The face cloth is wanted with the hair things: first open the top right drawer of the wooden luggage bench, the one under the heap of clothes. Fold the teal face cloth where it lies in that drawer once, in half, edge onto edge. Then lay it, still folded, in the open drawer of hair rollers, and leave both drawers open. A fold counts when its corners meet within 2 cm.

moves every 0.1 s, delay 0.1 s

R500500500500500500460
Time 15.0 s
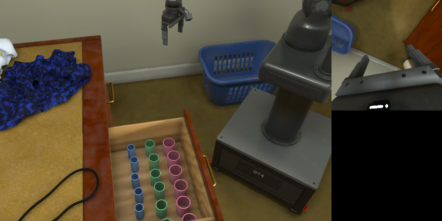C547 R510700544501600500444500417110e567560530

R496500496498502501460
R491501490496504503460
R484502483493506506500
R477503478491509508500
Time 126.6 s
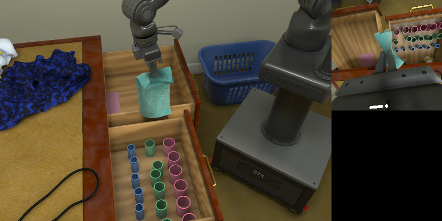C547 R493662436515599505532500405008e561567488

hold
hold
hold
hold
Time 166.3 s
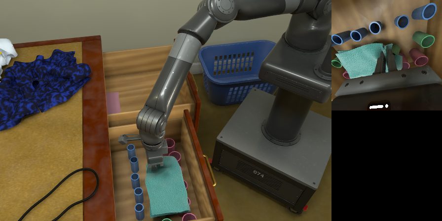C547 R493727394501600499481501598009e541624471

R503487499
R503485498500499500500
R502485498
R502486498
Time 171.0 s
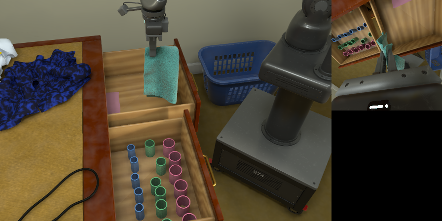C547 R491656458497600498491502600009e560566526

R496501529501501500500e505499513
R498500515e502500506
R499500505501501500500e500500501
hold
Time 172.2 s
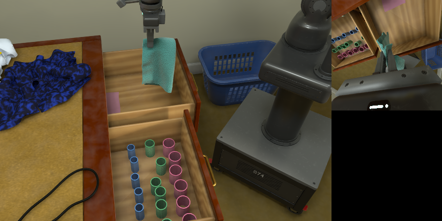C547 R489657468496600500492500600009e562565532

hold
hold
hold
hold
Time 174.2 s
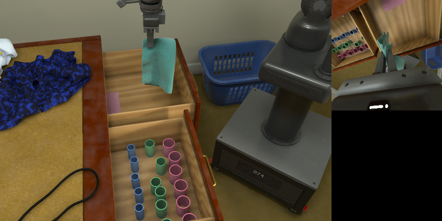C547 R489657468496600500492500600009e562565532

hold
hold
hold
hold
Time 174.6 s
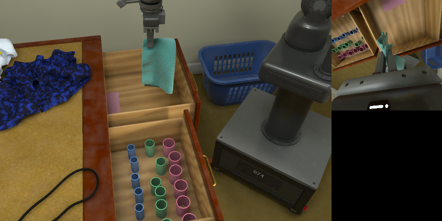C547 R489657468496600500492500600009e562565532

hold
hold
hold
hold
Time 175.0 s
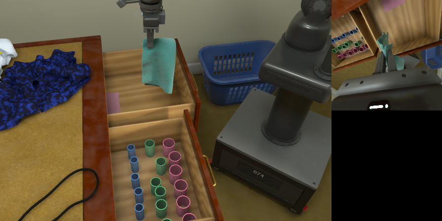C547 R489657468496600500492500600009e562565532

hold
hold
hold
hold
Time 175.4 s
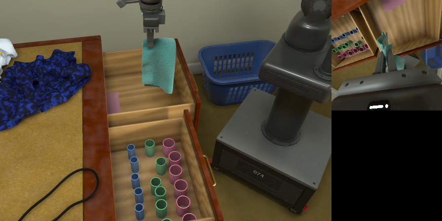C547 R489657468496600500492500600009e562565532

hold
hold
hold
R500511501
R500524501500501499500
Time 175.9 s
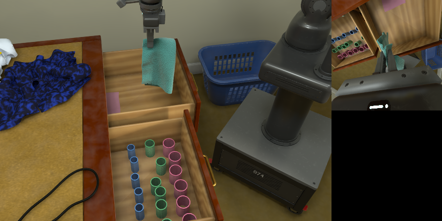C547 R489657468496600500492500600009e562565532

R500533501
R499536501
R499538501500501499500
R499538501
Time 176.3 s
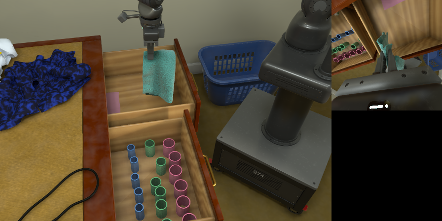C547 R489669468498600500492500600009e558570532

R499538500501501499500
R499537502
R499537504500500499500
R498537507
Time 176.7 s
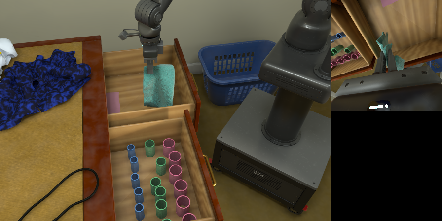C547 R488688469499600501493499600009e552578530

R497536512
R497533516
R496531521501501500500
R495530522
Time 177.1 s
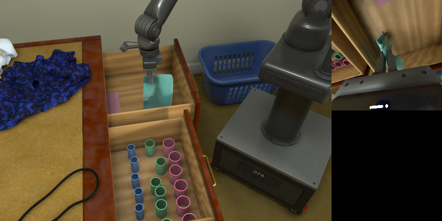C547 R487703474500600500492500600009e547586532

R495529524e494519514
R496529525e495519514
R495528527502500500500
R494526528505499501500
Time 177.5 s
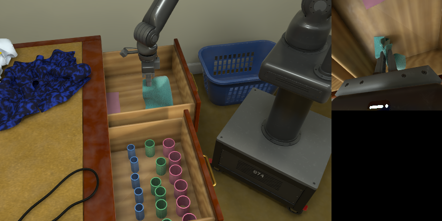C547 R485716485500600501492499600009e545594537

R494525529507499501500
R495524530507499501500
R495523529508499501500
R494520528508499501500
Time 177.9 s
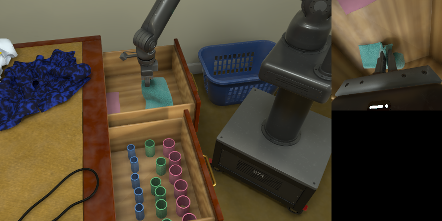C547 R483726496499600508491492599009e543600538

R495516526509499501500
R495514525511500501500
R495512523512500501500
R495511523512500501500
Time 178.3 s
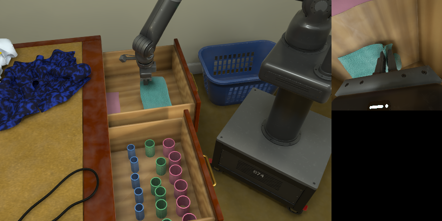C547 R480734508498597523490477597009e541604535

R495510521511500501500
R496508519510500501500
R498505511507500501500
R499501504
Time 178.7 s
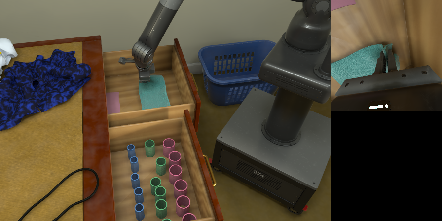C547 R478738517496593537490463592008e538608530

hold
hold
R500504499500499500500
R501509497
R502511495497499500500
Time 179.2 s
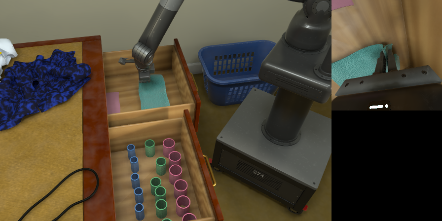C547 R478739517496593538490462592008e538608528

R503509493495498500500
R503507492492498499500
R504507489489498499500
R505506490486499498500
